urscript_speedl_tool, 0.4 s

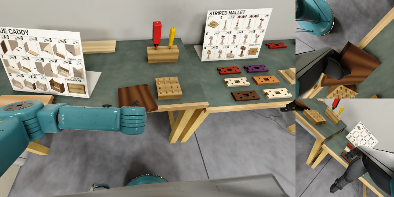R 487 388 169, 0 100 0, -9 0 100, 96, tips 15 -12 123, 21 106 124, 4 106 125. L -46 475 299, 2 33 94, -5 -94 33, 11, tips 15 -36 124, 20 -62 125, 4 -62 125. Base. Head -5 55. Camera 1342, 0 82 57, 100 0 0

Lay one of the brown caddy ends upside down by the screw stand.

speedl(in_tool([0.000, 0.000, 0.000, 0.00, 0.00, 0.00]), a=5) # right
rq_move(0) # right
set_thumb([0.000, 0.000, 0.000]) # right
set_index([0.000, 0.000, 0.000]) # right
set_middle([0.000, 0.000, 0.000]) # right
speedl(in_tool([0.004, -0.027, 0.004, -0.23, 0.00, 0.04]), a=5) # left
rq_move(255) # left
set_thumb([0.000, 0.000, 0.000]) # left
set_index([0.000, 0.000, 0.000]) # left
set_middle([0.000, 0.000, 0.000]) # left
set_base([0.000, 0.000, 0.000])
set_head([0.00, 0.00])
